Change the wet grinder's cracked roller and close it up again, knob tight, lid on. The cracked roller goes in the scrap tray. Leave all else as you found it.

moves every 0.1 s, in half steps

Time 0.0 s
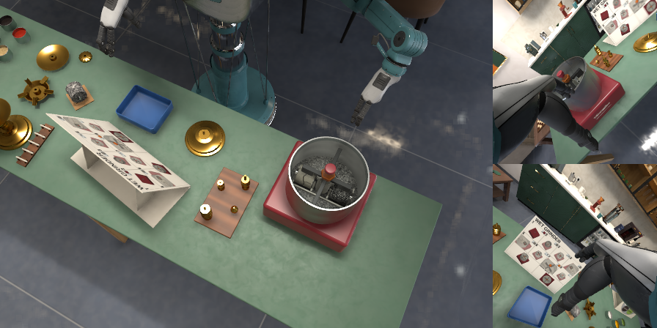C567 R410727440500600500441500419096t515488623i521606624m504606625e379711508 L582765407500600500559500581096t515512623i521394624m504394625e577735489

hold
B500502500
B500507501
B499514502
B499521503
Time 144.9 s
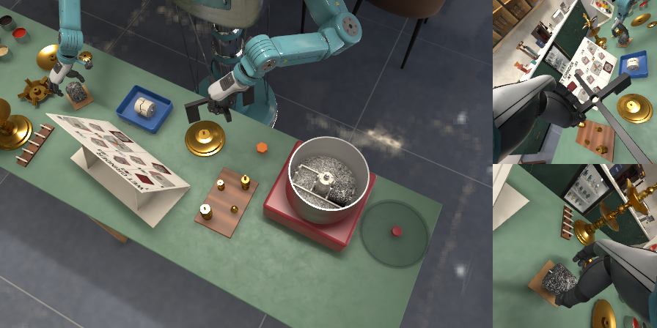C567 R330822466501599514417509444076t516501625i521592626m504593625e355736537 L479749398501600500594500533008t515465625i521442625m504442624e558726441

R504538501
R504536501500498500500
R504532501
R502524500
R500518500e506502489
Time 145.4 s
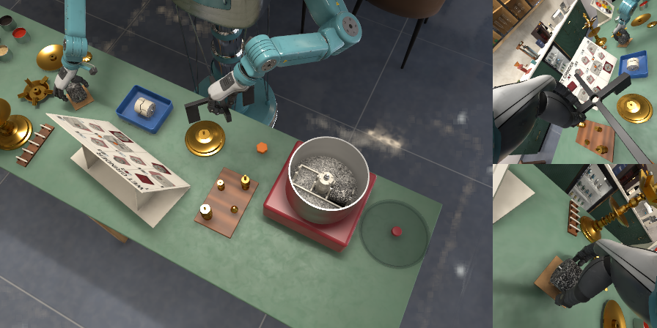C567 R331830466501599514418509443076t516501625i521592626m504593625e359740534 L479749398501600500594500533008t515465625i521442625m504442624e558726441

hold
R500502500
hold
hold
hold
Rt500504500i500496500m500495500
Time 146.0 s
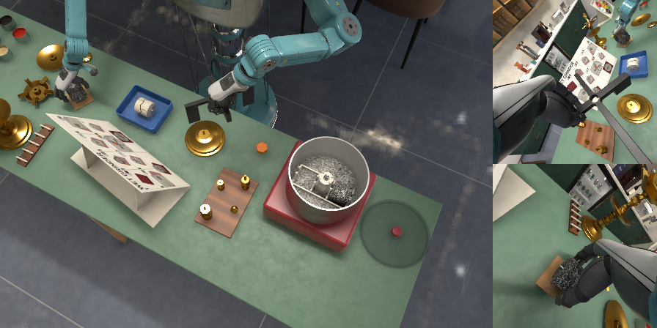C567 R331831466501599514418509443076t516501625i521592626m504593625e360740533 L479749398501600500594500533008t515465625i521442625m504442624e558726441

hold
Rt499504500i500496500m500495500
Rt499504500i500496500m500495500
Rt500504500i500496500m500495500
Rt500504500i500496500m500495500
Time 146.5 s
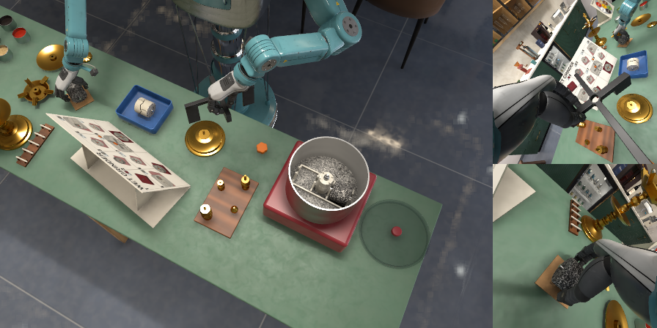C567 R331831466501599514418509443064t515507625i521586626m504585625e360740533 L479749398501600500594500533008t515465625i521442625m504442624e558726441

Rt500504500i500495500m500495500
Rt500504500i500495500m500495500
Rt500504500i500495500m500499500
Rt500500499i500499500
Rt500510499i500494499m500496499
Rt501520498i499488498m500492498
R500500500t502527496i499483497m500490498
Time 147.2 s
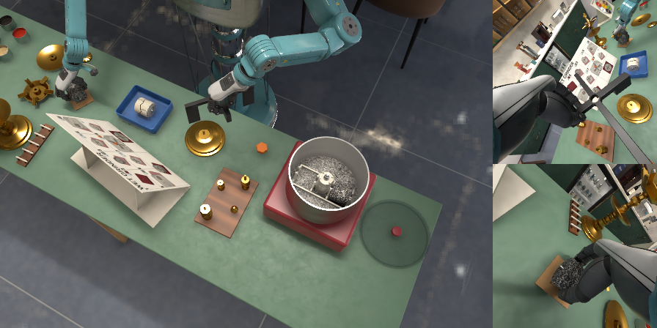C567 R330831466501599514418509443055t515511624i521580625m504581625e360740533 L479749398501600500594500533008t515465625i521442625m504442624e558726441

hold
Rt502528495i500482497m500489498
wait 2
R500490500
R500480500
R498466500
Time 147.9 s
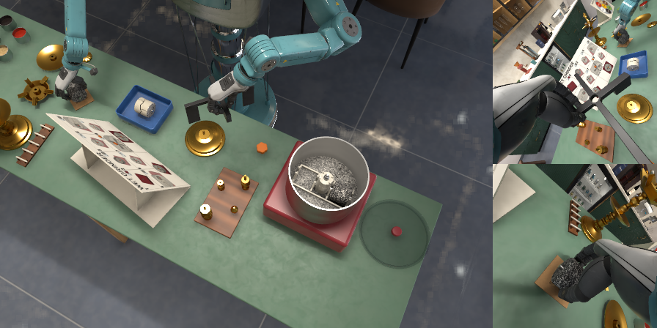C567 R331830466501599514418509443054t515511624i521579625m504580625e359739534 L479749398501600500594500533008t515465625i521442625m504442624e558726441

R498454500
R500440500
R502432498500498500500
R511428496
R526428491500496500500
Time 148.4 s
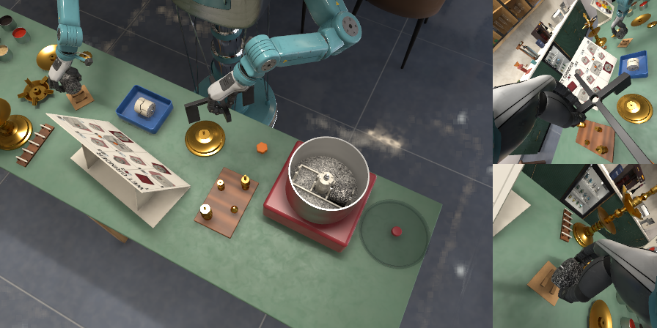C567 R331815466501599513419508442054t515511624i521579625m504580625e353733540 L479749398501600500594500533008t515465625i521442625m504442624e558726441

R544434484500492500500
R560440477500488500500e489480494
R569446473502488500500
R573448472502488498500
R573450472500486498500
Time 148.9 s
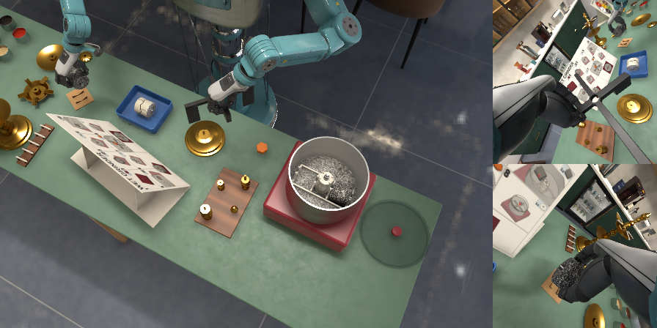C567 R346800460499599514424509435054t515511624i521579625m504580625e351729539 L479749398501600500594500533008t515465625i521442625m504442624e558726441

R571450471500486500500 Li500515494m501509497
R569452471500486500500
R571452469500486500500
R569452469500488500500e510492461 Li498513494m500511495
R572450467500488500500
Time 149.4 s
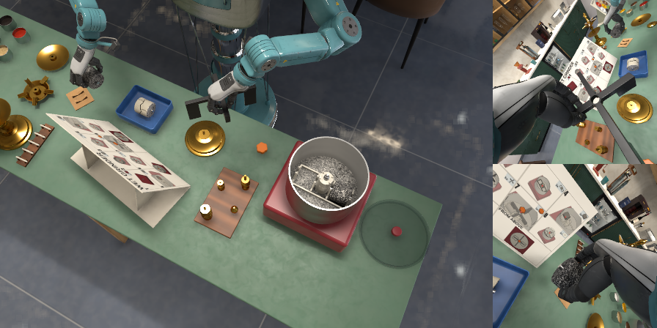C567 R364788452498599513433508426054t515511624i521579625m504580625e353729531 L479749398501600500594500533008t514465625i522442625m504441625e558725441

R571450469500486500500
R571450471502486498500
R571450473502486498500 Lt503475490i499515494m501510496
R573450472500488500500t500528495m501489498
R574452474500486500500
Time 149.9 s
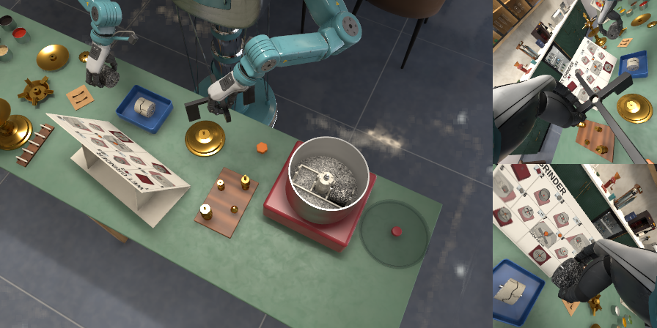C567 R382776445496599513442509419054t515511624i521579625m504580625e357727519 L479749398501600500594500533008t514464625i521441625m504441625e558725441

R572450476500486500500e524484450
R568450475500486500500e524482450
R566450474500488500500e528482451
R560456477500490500500e529484455
R551462479500490500500
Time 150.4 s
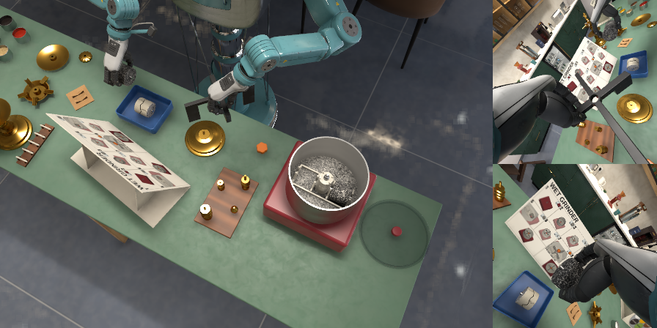C567 R400764438495599513451508413054t514511624i522579625m505580626e364724507 L479749398501600500594500533008t515464625i520441625m504441625e558726441

R538472485500492500500
R527478489
R513488494500498500500t502528495
hold
R500496500
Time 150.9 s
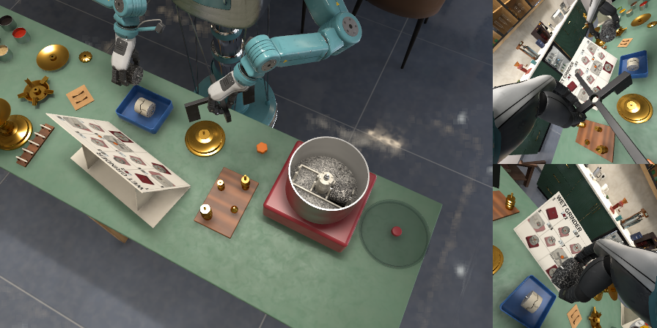C567 R406760435494599513455509411054t514511624i522579625m505580626e368722502 L479749398501600500594500533008t515465625i520441625m504441625e558726441

hold
hold
B500502500
B500507500
B500514500
Rt503528495 B500521500
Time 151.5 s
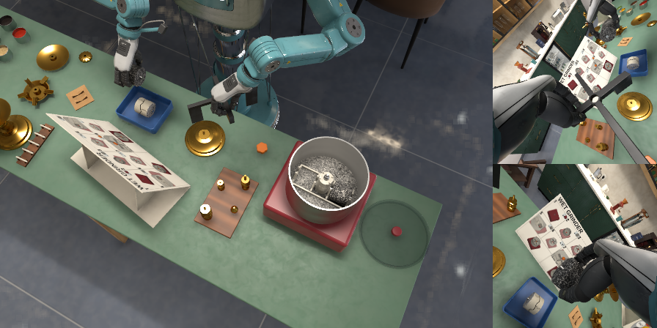C567 R409760434494599512455509411054t514511624i522579625m505580626e370722501 L482749397501600500594499533008t515465625i520441625m504441625e561726439

B500529499
B500535499
Lm500511495 B500541499
B500547499
B500553499
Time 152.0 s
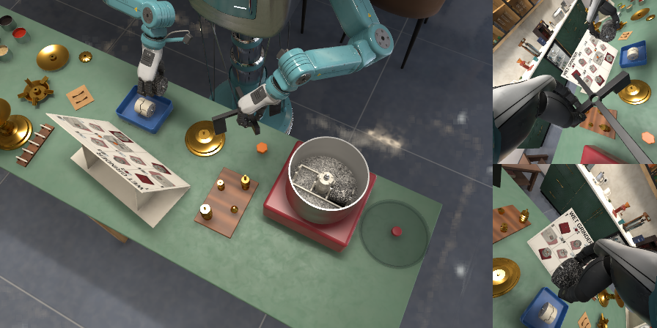C567 R428760424494599513455509411054t516511624i522579625m505580626e388722492 L501749387501600500594499533008t515465625i520441625m503442625e578726430

B499557499
B499561499
B500565499
B500568498
B500570498
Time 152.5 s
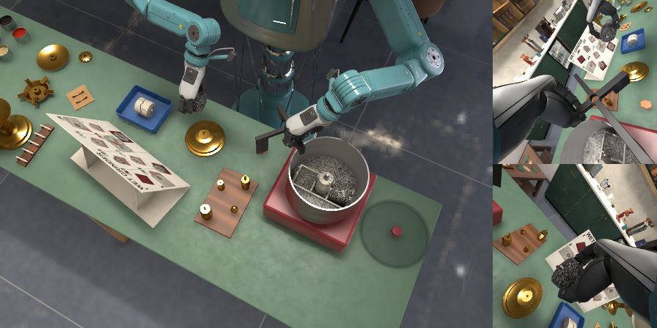C567 R459760408494599513454509411054t516511624i522579625m505580626e419722478 L532749371501600500595500533008t515465625i520441625m503442625e608726414

B500571499
B500572499
B499572498
B499571498
B500569499
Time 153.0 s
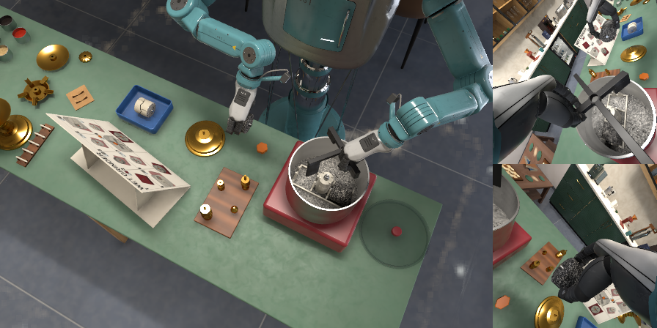C567 R494760391494599513454509412054t516511624i522579625m505580626e453722460 L566749353500600500595500532008t515465625i520441625m503442625e643726396

B500567499
B500564499
B500560499
B500555499
B500550499
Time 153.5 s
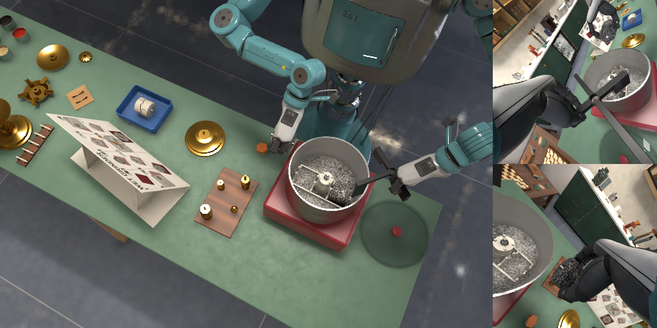C567 R522760376494599513453509412054t516511624i522579625m505580626e483722445 L595749338500600500595500532008t515465625i520441625m503442625e672726380

B500545499
B500539499
B500533499
B499526499
B499519500
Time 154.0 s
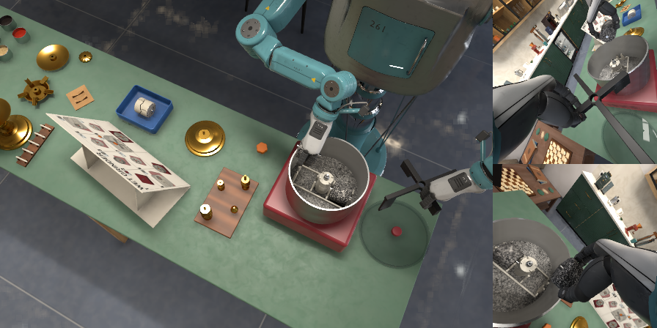C567 R539760368494599513453509412054t516511624i522579625m505580626e501722436 L611749329500600500595500531008t515465625i520441625m503442625e690726370

B500512500
hold
Lt501475490m502510495
hold
hold
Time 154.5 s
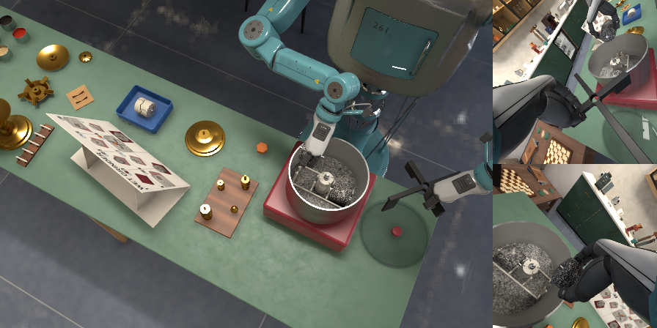C567 R540760367494599513453509412054t516511624i522579625m505580626e504722435 L612749328501600500595500531008t515465625i520441625m504442625e692726369

hold
hold
hold
hold
hold
hold
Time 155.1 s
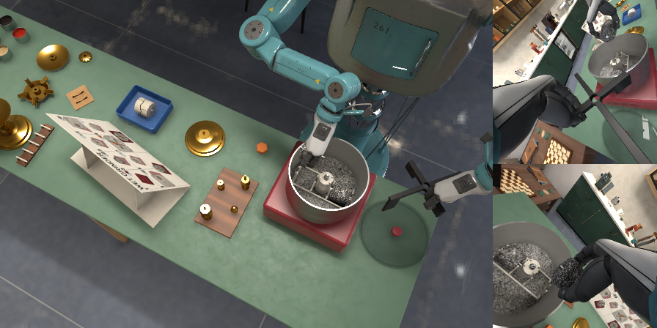C567 R540760367494599513453509412054t516511624i522579625m505580626e504722435 L612749328501600500595500531008t515465625i520441625m504442625e693726369

R500506498
R500514498
R502526498
R505534497
R505546495500498500500
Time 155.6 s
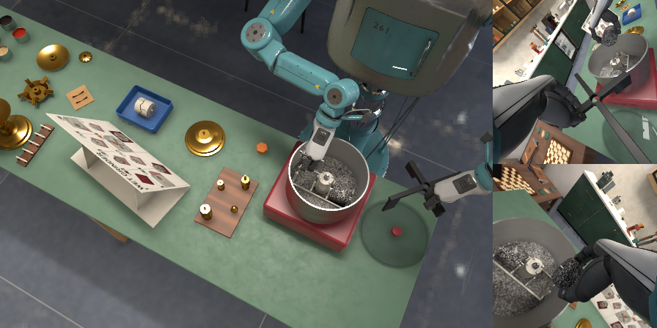C567 R541766366494599513453509412054t516511624i522579625m505580626e505724435 L612749328501600500595500531008t515465625i520441625m504442625e693726369

R503552495
R500558498
R498556500
R500552502
R502542502
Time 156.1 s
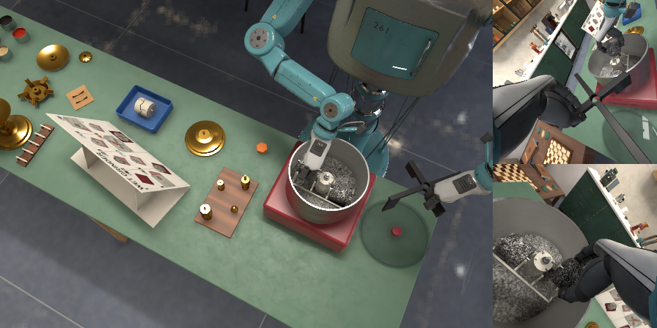C567 R541781366494599513454509412054t516511624i522579625m505580626e507731438 L612749328501600500595500531008t515465625i520441625m504442625e693726369

R502530502e501508504
R499522504e499504504
R500510502e500502502
hold
hold
R500496500
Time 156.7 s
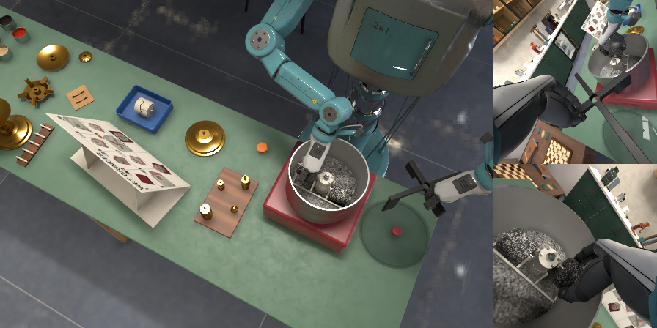C567 R541786366494599513454509412054t516511624i522579625m505580626e508733438 L612749328501600500595500531008t515465625i520441625m504442625e693726369

hold
hold
hold
R498496500
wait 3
R502502500
R502506500
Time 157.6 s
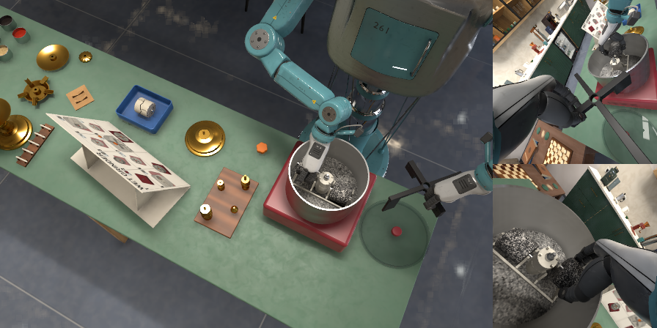C567 R540786366494599513454509412054t516511624i522579625m505580626e507733439 L612749328501600500595500531008t515465625i520441625m504442625e693726369

R502512500
R500516498
R500520498
R502520500
R502518500
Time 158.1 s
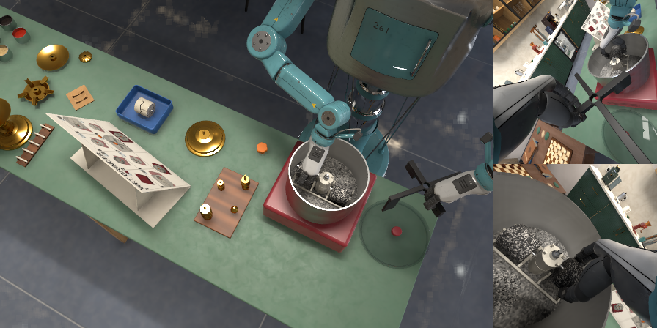C567 R541791366494599513454509412054t516511624i522579625m505580626e509735439 L612749328501600500595500531008t515465625i520441625m504442625e693726369

R500518500
R500516500
R500514500
R500508500 Lt502475490i500514494m500511494
R500504500
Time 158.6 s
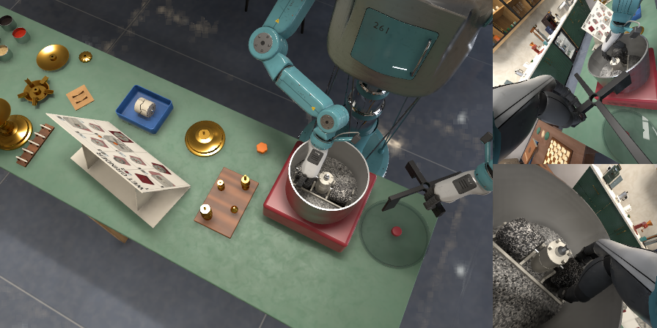C567 R541795366494599513454509412054t516511624i522579625m505580626e510736440 L612749328501600500595500531008t515465625i521441625m504442625e693726369

hold
R502500500
hold
R500498500
hold
R500498500
R500502500
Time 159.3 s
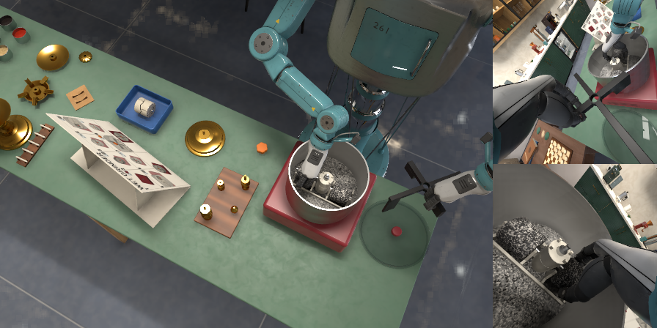C567 R541796366494599513454509412054t516511624i522579625m505580626e510737440 L612749328501600500595500531008t515465625i521442625m504442624e693726369

R502506500
R502510500
R502512500
R502514500
R502512500
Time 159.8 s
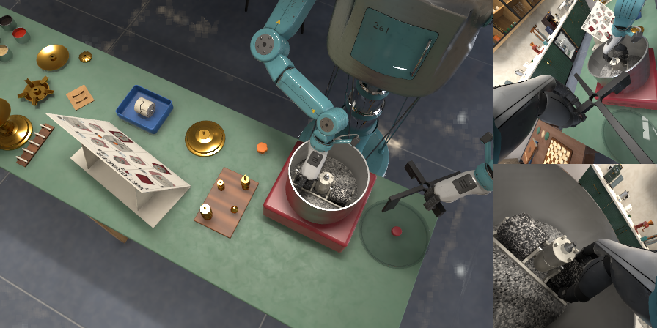C567 R541799366494599513454509412054t516511624i522579625m505580626e511738440 L612749328501600500595500531008t515465625i521442625m504442624e693726369

R502510500
R500508500
R500506500
R500502502
R500500502
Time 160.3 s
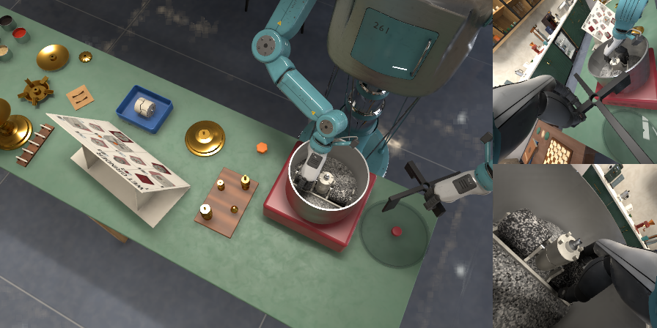C567 R541801366494599513454509412054t516511624i522579625m504580626e512739440 L612749328501600500595500531008t515465625i521442625m504442624e693726369

R500500502
hold
hold
R500502500t500514499i500491500m500494499
Rt499500500i500499500m500499500
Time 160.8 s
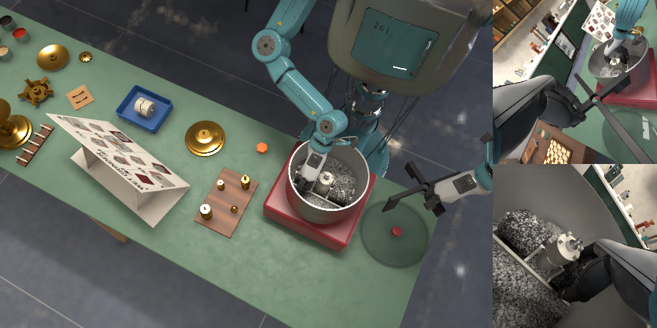C567 R541801366494599513454508412054t516511624i522580626m504580626e512739440 L612749328501600500595500531008t515465625i521442625m504442624e693726369

Rt500499500i500501500m500501500
R500502502t500499500i500502500m500502500
Rt500499500i500502500m500502500
Rt500498500i500503500m500503500
Rt500493500i500508500m500508500
Ri500509500m500509500
Rt499495500
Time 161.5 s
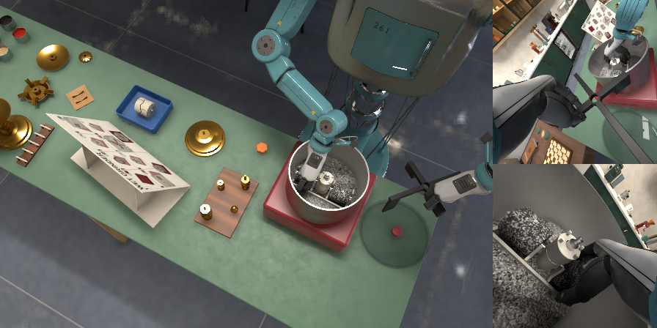C567 R541802366494599513454509412071t516504625i522589626m504589626e512739440 L612749328501600500595500531008t515465625i521442625m504442624e693726369

Ri499503500
Rt499500500
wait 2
R500492500
R500482500498500500500e493488496
R500470500
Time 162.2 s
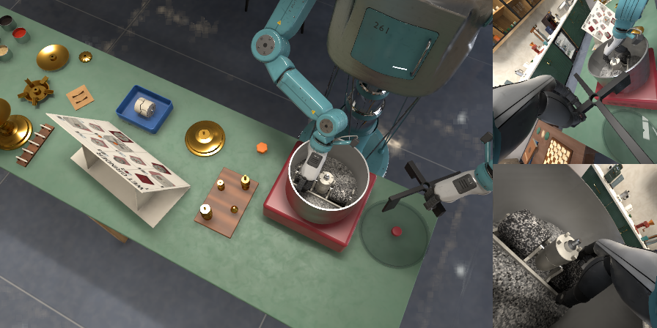C567 R541800366494599512454508412075t515502625i521592626m504591626e511738440 L612749328500600500595500531008t515465625i521442625m504442624e693726369

R500460500498500498500
R500450500496500497500
R498442500
R498432502496500497500
R497422504495500497500
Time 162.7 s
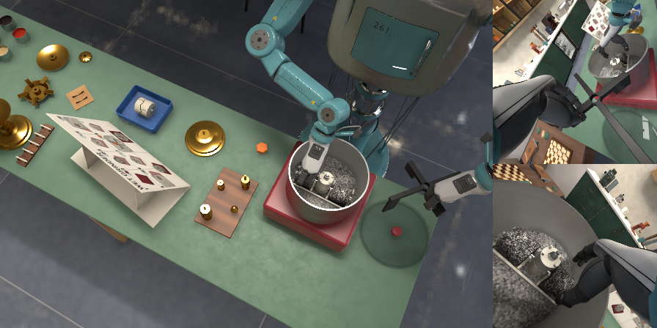C567 R541786366496599509454506411075t515502625i521592626m504591626e507734440 L612749328500600500595500531008t515465625i521442625m504442624e693725369

R499418504495500497500e476470495
R500424502496502497500e482468490
R500436498496502499500
R500452498498500500500
R500474500
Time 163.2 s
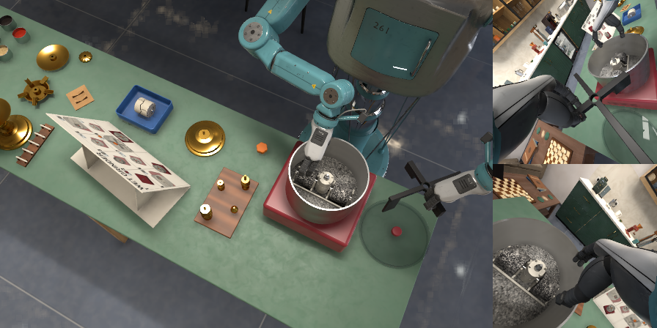C567 R541769366498600505454503411075t515502625i521592626m504591626e503727439 L612749328500600500595500531008t515465625i521442625m504442624e693726369

R500490500
hold
hold
hold
R496500507500498500500t500502500i500498500m500497500 L496500501500498500500
R491500515498494500500t500504500i500493500m500495500 L491500504
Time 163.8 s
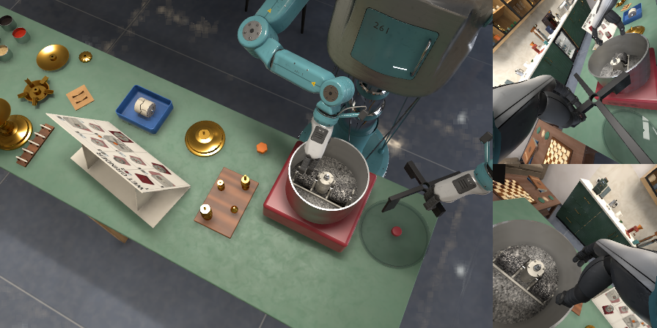C567 R540767367498600505455503411073t515503625i521591626m504590626e502727439 L612749328501600500595500532008t515465625i521442625m504442624e692726369

R484502521498490500500t500504500i500491500 L486500507502496500500
R478502526500488498500t500504500i500496500m500495500 L482500509502492500500t501474490m501510496
R473500531500484498500t500504500i500497500m500495500 L478500510500490500500
R466498536498480500500t500504500 L475498511500490500500
R460498545498478500500t500504500 L471498515502488500500
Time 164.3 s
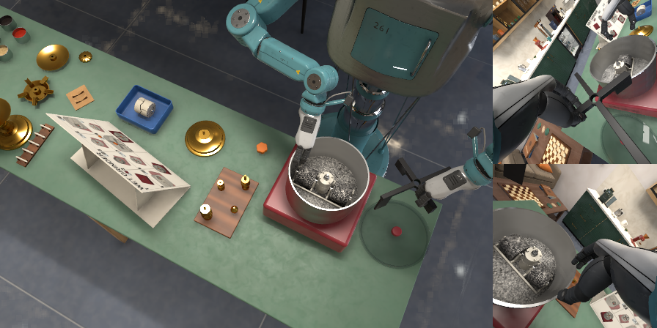C567 R534767375498600503468502405059t515509625i521583626m504583626e494726449 L607749331500600501592499539008t515465625i521442625m504442625e689727368

R455500554500474498500t500505500i500496500m500497499 L468498516502486502500
R454500558500474498500t500501500i500499500m500500499e451472584 L466500518502486502500
R454500556498474498500t500501500 L466500520502486500500
R456502557498472498500m500501500 L464500519502484500500
R456504557498472498500 L464500517502484500500
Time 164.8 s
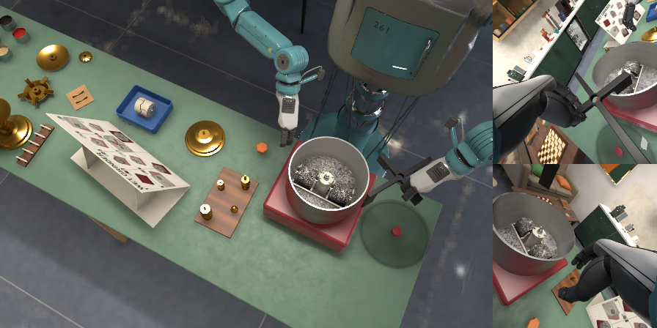C567 R522768390498600502491501400056t515512625i521582626m504582625e483720471 L598749336499600502586499551008t515465625i521442625m504442625e683730367

R457502555498474500500 L462500517502486500500
R457500553500474500500 L464500517502486500500
R455504550500474498500 L466502520502486500500
R458508549498474498500 L466500520502486502500
R463518544498474498500 L466500520502486502500
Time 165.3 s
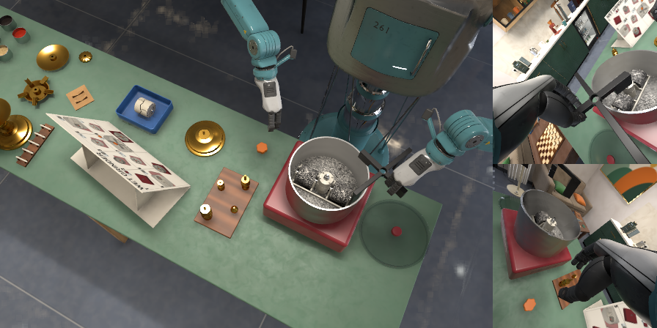C567 R511769403499600500515500401056t515512625i521582626m504582625e479711491 L588749341498600504579499562008t515465625i521442625m504442625e674733366

R468528537500474498500 L466500520502484500500
R476540528500478500500 L466502518502484500500
R484548521500482500500 L466502516502486500500
R491560515500484500500 L466502516502486500500
R495568507500484500500 L466500518502486500500
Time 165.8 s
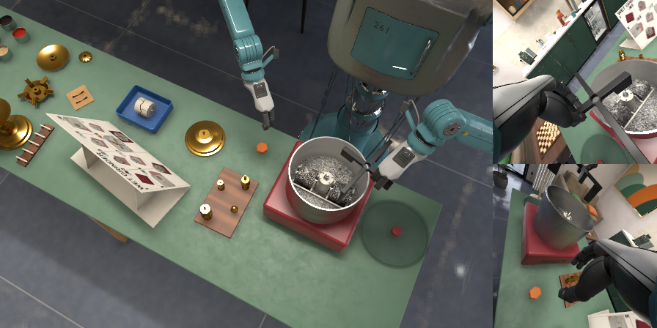C567 R507781409500600499533500405056t515512625i521582626m504582625e480710497 L580750346497600505570498572008t515465625i521442625m504442625e664735365

R497574504500484500500 L464498517502486502500
R498574502500484500500 L464498517502486502500
R500576502500486500500 L464500517502484500500
R500576502500486500500e505528473 L464500519502484500500
R500580502500484500500 L464500517502486500500
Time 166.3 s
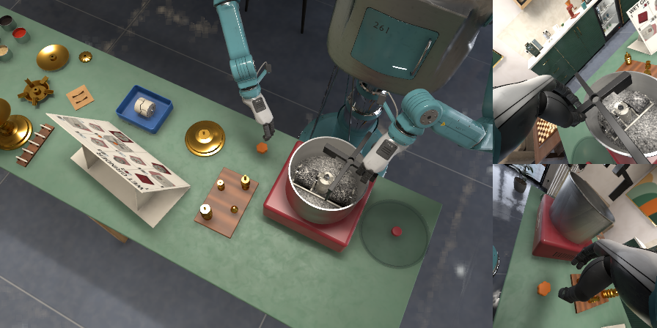C567 R506801409500600500545500411056t515512625i521582626m504582625e481717492 L570750350496600506559497581008t515465625i521442625m504442625e652736366

R500578498500484502500 L464500517502486500500
R500578500500484502500 L466502516502486502500
R500576502500486500500 L468504516502486502500
R500566500500488500500 L480510510502490500500t502474489m501511494
R500554498500488502500 L489514506
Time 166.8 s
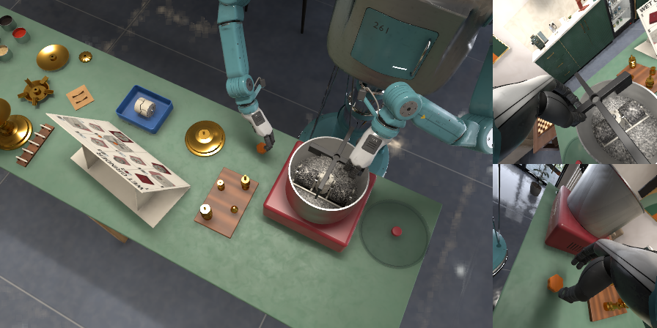C567 R507820409500600500556500417056t515512625i521582626m504582625e485728485 L563751354495600508550496586008t515465625i521442625m505442625e643737369

R500542498500490502500 L496518501
R500532500500494500500 L498516502
R500522500500496500500 L500512502
R500514500 L500506502
L500502500
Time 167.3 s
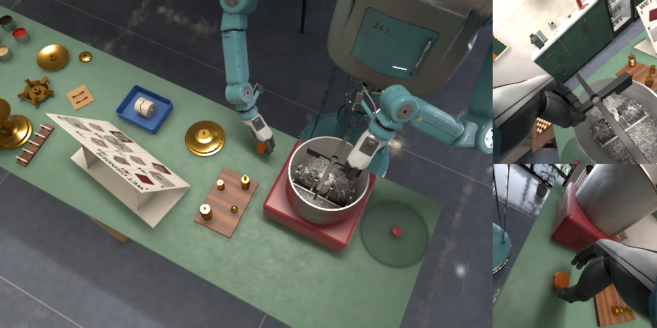C567 R507826409500600500560500420056t515512625i521582626m504582625e489734482 L562754354494600508550496586008t515465625i521442625m505442624e643738370

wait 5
L500500502
hold
Lt503474489
hold
hold
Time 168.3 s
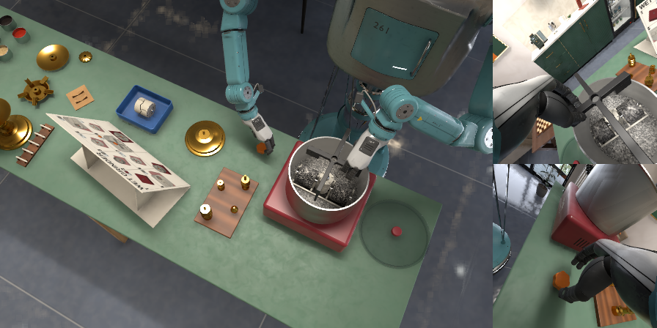C567 R507826409500600500560500420056t515512625i521582626m504582625e489734482 L562754355494600508550496586008t516465625i521442625m505442624e643738370

L498506500500498500500
L498516500500496498500
L500528500502496498500
L500536500502496498500
L502546498500496498500
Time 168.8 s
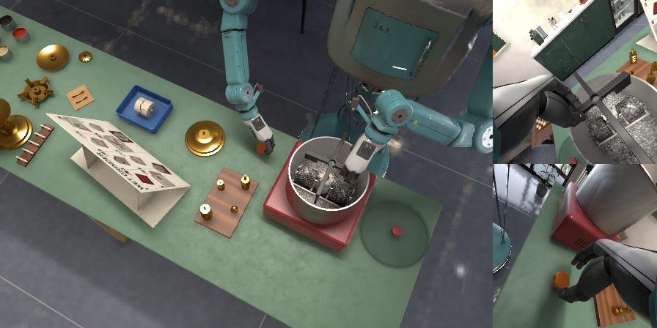C567 R507826409500600500560500420056t515512625i521582626m504582625e489734482 L562761354496600509548495588008t516465625i521441625m505442624e643740371

L502552500
L502556500e518516510
L502554500
L502548500
L500540498
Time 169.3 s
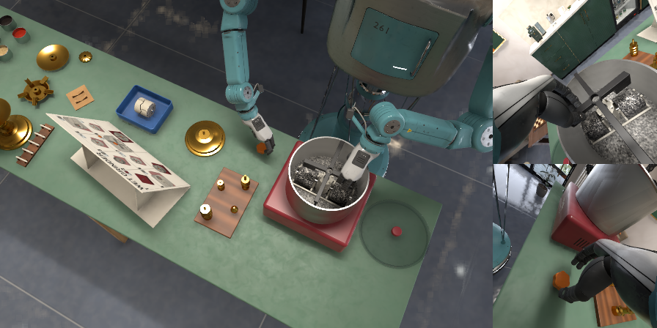C567 R507826409500600500560500420056t515512625i521582626m504582625e489734482 L563774355496600508547495588008t516465625i521441625m505442624e647745374

L498530500
L498522500
L498510500
hold
hold
L500502500
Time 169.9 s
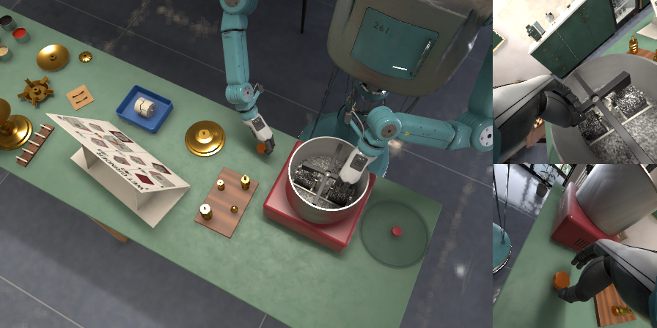C567 R507826409500600500560500420056t515512625i521582626m504582625e489734482 L562778354496600508547495588008t516465625i521441625m505442624e647746376

L500506500500502502500
L502512502500504502500
L502516502
L500516502500502500500
L498516500
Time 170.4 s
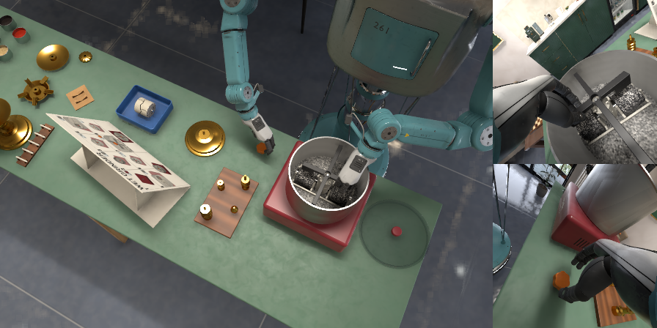C567 R507826409500600500560500420056t515512625i521582626m504582625e489734482 L562781355495600508549495587008t516465625i521441625m505442624e649747376

L500516500
L500516500
L502514500
L502512500
L502508500
